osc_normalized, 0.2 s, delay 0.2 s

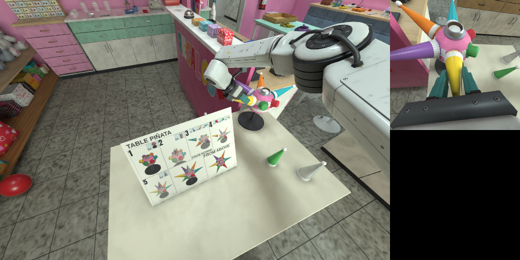R 919 -237 980, -14 -73 -67, -96 -6 27, 34. Base. Head -20 52. Camera 513 170 1398, 58 -21 -79, -34 -94 0

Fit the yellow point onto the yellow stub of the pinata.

[0.000, 0.000, 0.000, 0.000, 0.000, 0.000, -0.11, 0.000, 0.000, 0.000, 0.000, 0.000]
